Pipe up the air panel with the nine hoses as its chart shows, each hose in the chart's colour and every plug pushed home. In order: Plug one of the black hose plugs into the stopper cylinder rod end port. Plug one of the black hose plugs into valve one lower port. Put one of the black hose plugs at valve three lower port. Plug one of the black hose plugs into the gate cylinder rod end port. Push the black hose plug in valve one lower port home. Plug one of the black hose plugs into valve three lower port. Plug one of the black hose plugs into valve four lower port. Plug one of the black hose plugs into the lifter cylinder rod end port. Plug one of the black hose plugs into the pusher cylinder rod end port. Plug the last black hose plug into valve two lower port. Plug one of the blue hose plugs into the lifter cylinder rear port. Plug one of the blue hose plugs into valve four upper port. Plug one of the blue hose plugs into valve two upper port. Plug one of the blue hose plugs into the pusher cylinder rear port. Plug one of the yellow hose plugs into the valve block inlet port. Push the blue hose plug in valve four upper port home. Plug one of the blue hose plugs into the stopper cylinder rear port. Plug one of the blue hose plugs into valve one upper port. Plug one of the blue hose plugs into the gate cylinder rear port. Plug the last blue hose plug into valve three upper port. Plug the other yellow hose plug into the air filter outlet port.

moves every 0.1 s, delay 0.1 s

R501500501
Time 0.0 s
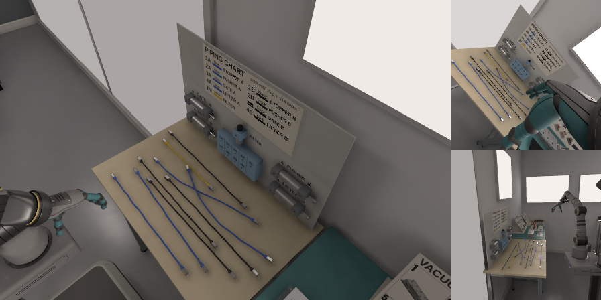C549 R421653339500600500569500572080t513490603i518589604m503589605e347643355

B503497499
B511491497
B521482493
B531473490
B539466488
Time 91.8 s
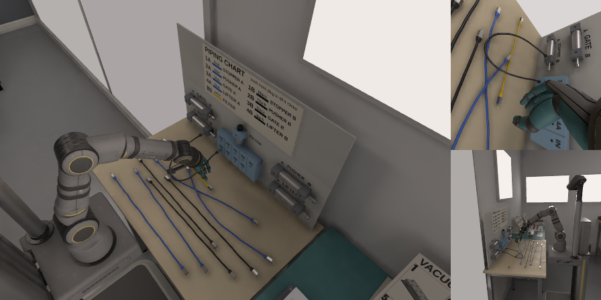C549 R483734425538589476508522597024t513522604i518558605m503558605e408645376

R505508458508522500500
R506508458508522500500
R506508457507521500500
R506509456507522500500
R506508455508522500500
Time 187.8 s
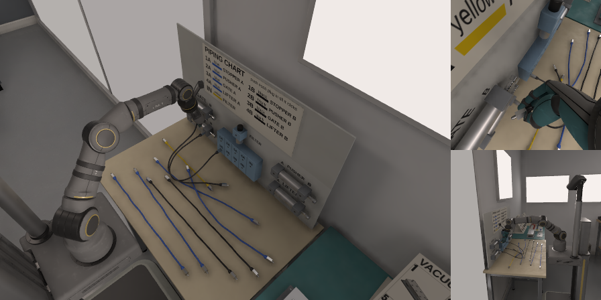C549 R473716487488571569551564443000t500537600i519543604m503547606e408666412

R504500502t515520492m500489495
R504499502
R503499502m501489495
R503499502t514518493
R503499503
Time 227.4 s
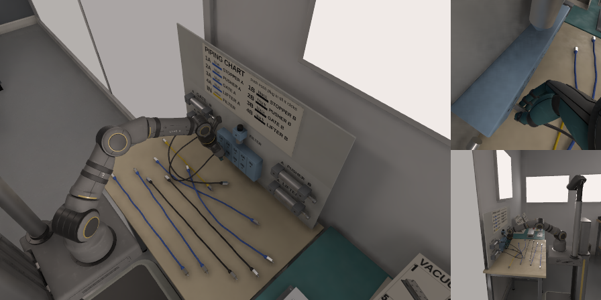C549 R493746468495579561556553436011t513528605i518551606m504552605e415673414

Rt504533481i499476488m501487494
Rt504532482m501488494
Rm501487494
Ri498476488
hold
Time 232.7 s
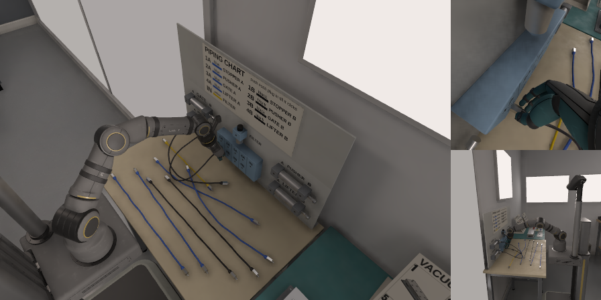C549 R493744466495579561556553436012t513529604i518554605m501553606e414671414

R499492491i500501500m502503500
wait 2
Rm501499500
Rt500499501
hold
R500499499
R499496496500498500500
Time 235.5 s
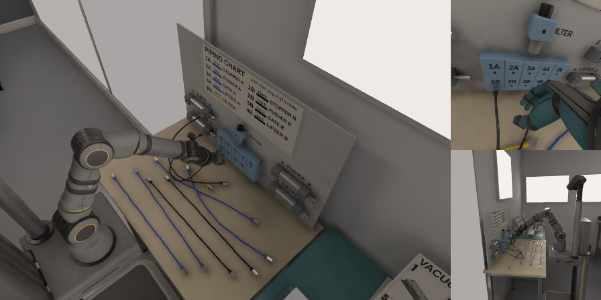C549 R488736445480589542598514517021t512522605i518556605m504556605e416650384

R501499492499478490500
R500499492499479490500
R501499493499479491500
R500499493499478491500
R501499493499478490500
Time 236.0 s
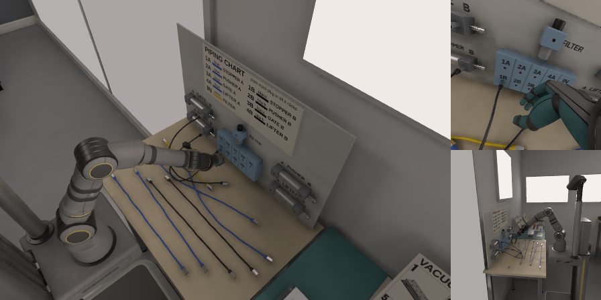C549 R488736442481591535591503542021t512522605i518556605m504556605e420650377

R502500493499478490500
R503501494499479490500
R505504495499479490500
R506506496499478490500
R507508497499478491500e516510496
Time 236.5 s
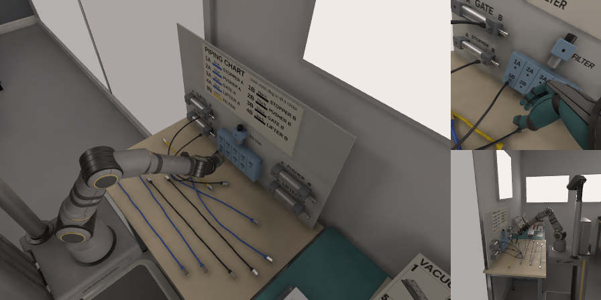C549 R489737440484595528572492569021t512522605i518556605m504556605e426652370

R508508498499479491500
R508508499499479491500
R509508499499479490500
R509509498499479490500
R509509498499479490500
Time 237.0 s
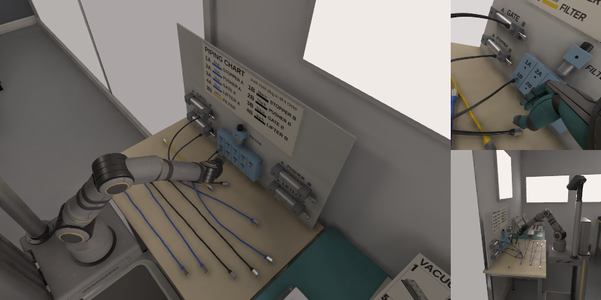C549 R492740439489597522547485587021t512522605i518556605m504556605e433657369

R509509498498479491500
R509508499498479491500
R509509499498479491500
R508510499499480491500
R508512499499482492500
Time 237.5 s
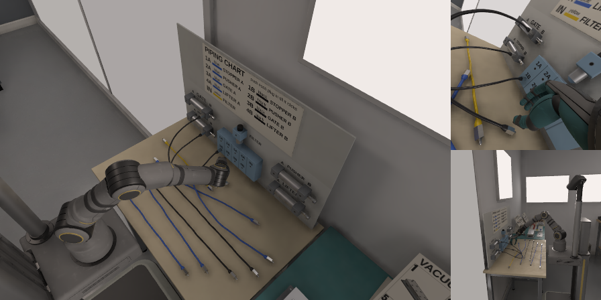C549 R496744438496598518517483597021t512522605i518556605m504556605e439663370

R507514500500485493500
R506516501500489495500
R505517501
R503515501500497498500
R501512501
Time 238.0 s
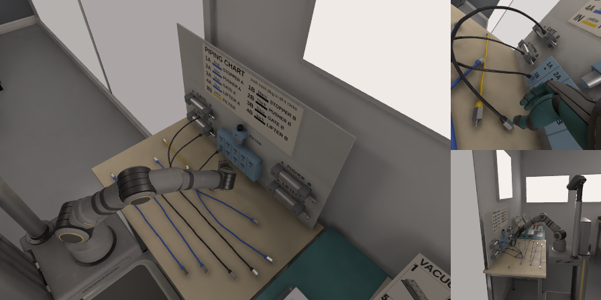C549 R498749438501598518499482598021t512522605i518556605m504556605e443668370

hold
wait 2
R501500500
hold
hold
R500503500499500500500
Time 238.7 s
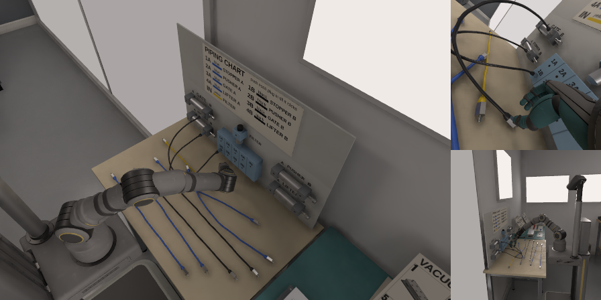C549 R499752439502598518498482598021t512522605i518556605m504556605e444670370

R500506500498500500500
R500511500497500500500
R500514500497500500500
R499514500
R499513499
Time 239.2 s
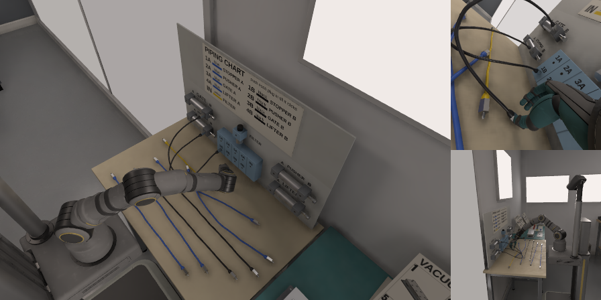C549 R499756439502599515498485599021t512522605i518556605m504556605e445671371

R500512499
R500511500
R501509500
R500507500
hold
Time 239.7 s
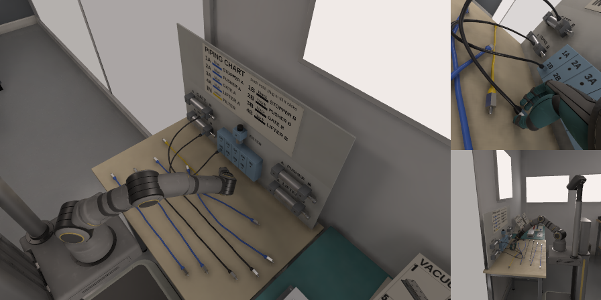C549 R498760439502599514498486599021t512522605i518556605m504556605e447674371

hold
Rt500504500i500497500m500497500
Rt500506500i500495500m500495500
Ri500495500m500495500
Rt500507500i500494500m500495500
Rt500503500i500494500m500499500
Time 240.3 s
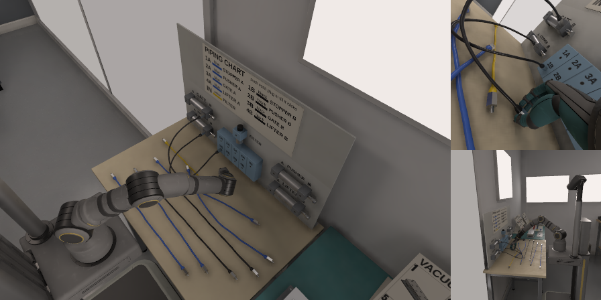C549 R498761438502599514498486599013t512526605i518552606m504552606e447674371

Rt500503499i500499499m500499499
Rt501509497i500497498m500497498
Rt502514495i499495497m500496498
Rt502517494i499492497m500495498
Rt502515495
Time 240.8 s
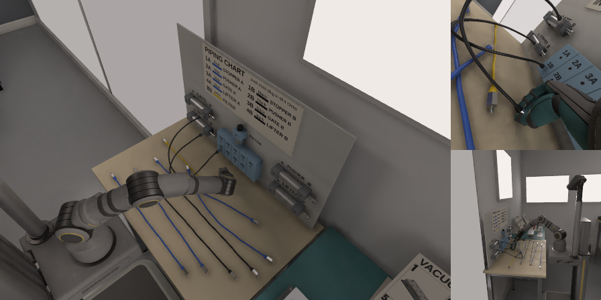C549 R498761438502599514498486599009t512528604i518550605m504551605e447674371

Rt501513496
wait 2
R500501500
R500500500
R500498500
R500496500
R500494501
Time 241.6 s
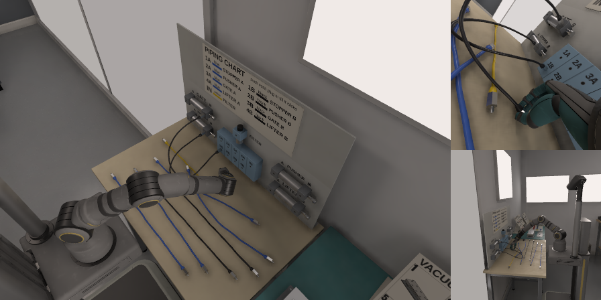C549 R498761438502599514498486599009t512529604i517550605m503551605e447674371

R500493501
R500492501
R500492500
R500492500
R500493500
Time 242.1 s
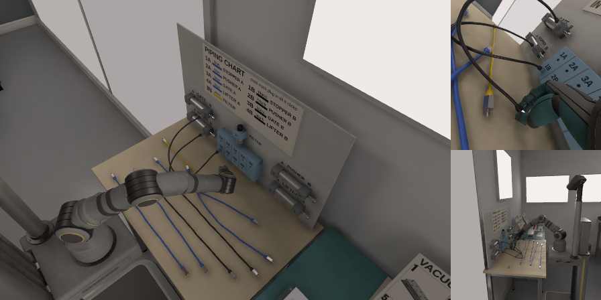C549 R498758439502599514498486599009t512529604i517550605m503551605e446672371

R500494500
hold
hold
hold
hold
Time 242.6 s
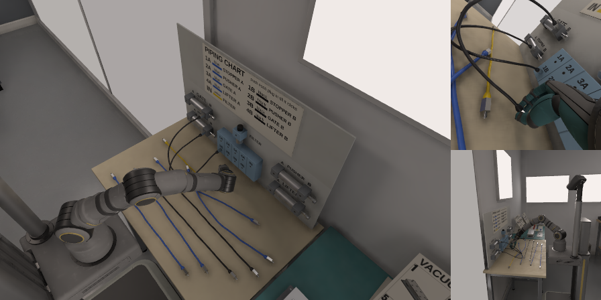C549 R498756439502599514498486599009t512529604i517550605m503551605e445671371

R501499500499499499500t501515495i500490497m500494498
R500498500498497498500
R500496501496494496500m500493497
R499494501494491494500i499490496
R498493502492488491500
R498491502490486490500
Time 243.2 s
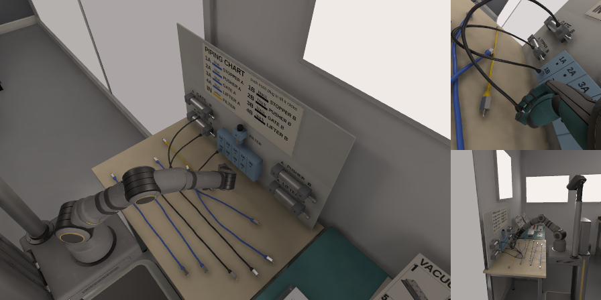C549 R498755439505599511492490599008t512529604i518550605m503551605e445671373

R498490503489485489500
R498490502489484488500
R498490503489484488500
R498490503489484488500
R498491504489484488500
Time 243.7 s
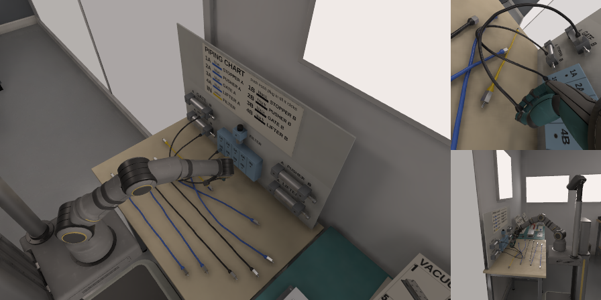C549 R498752439519598499472506596008t512529604i518549605m503550605e441667378

R499491505489484488500
R500492506489483488500
R500492507489483488500
R500493508489483488500
R500493508489484488500
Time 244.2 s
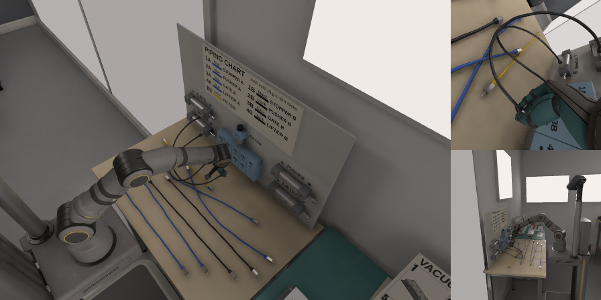C549 R498748441538592491452528583008t512529604i518549605m503550605e437665384

R501493508490484489500
R501494508490485489500
R503495508492487491500
R505497508493490492500
R507500508495494495500
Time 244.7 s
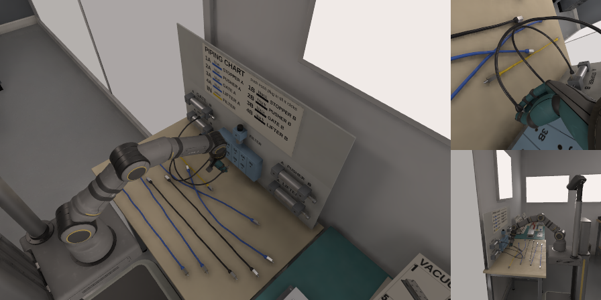C549 R499746444552584489442545568008t512529604i518549605m503550605e435665388

R509502509497496497500
R509503508
R509503508
R507502506
R506502504
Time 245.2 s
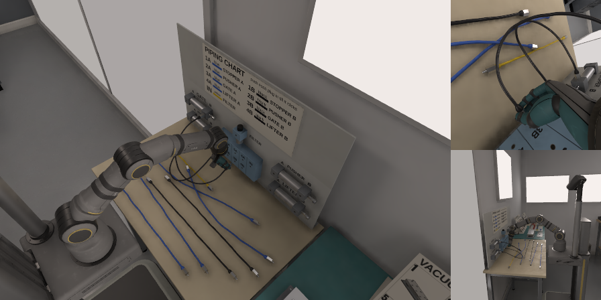C549 R502746448557581489441550563008t512529604i518549605m503550605e436668391

hold
hold
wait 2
R501499500
R501499501t501513496i500492497m501495498
R503499502t501512496
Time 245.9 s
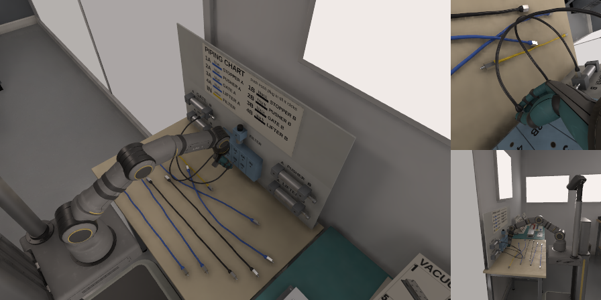C549 R504747449557581489441550563008t512529604i518549605m503550605e437671392

R503499503i500493497
R504499503t501511496m500496498
R503500503i499494498
R503499503
R501498502
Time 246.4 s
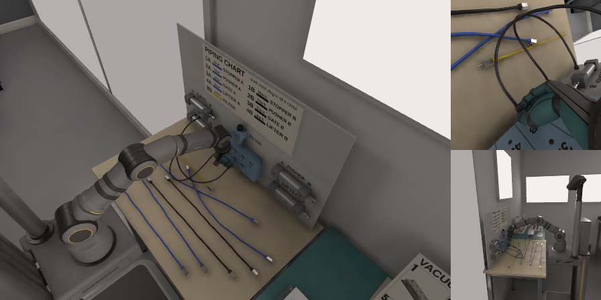C549 R505747450557581489441550563009t512529604i518550605m503550605e438672393

R500497502
R499496502t500510497
R499495502
R499495502
hold
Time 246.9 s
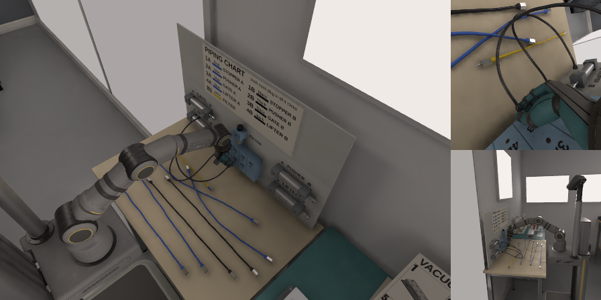C549 R505746451557581489441550563009t512529604i518550605m503551605e438672393

R500496501
hold
hold
hold
hold
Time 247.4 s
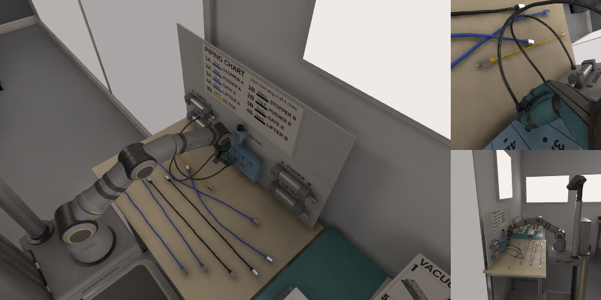C549 R504745451557581489440550563009t512529604i518550605m503551605e438672394

hold
R501500500t500513496i499490496m500494498
R502501500t500514495i499489496
hold
R503501500t500515495
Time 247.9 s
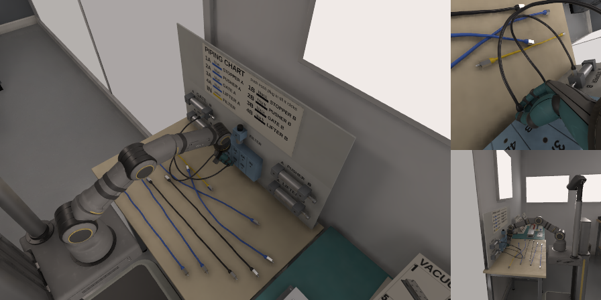C549 R504745451557581489440550563008t512529604i517550605m503550605e438672394

hold
R503500501
hold
hold
hold
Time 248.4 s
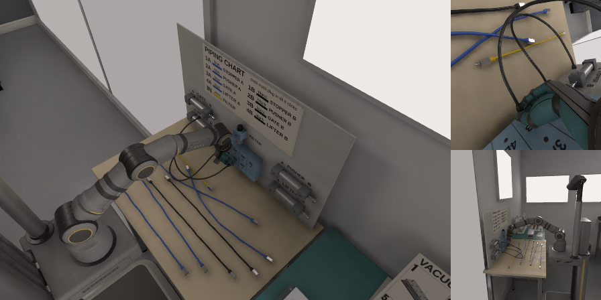C549 R505746451557581489440550563008t512529604i517550605m503550605e438673394

hold
Rt501518493i500487495m501493497
R502499500t502525488i499482492m501490495
Rt502526488
R503499501t502527488i499481492m501489495
R505498501i502481491
R506498501
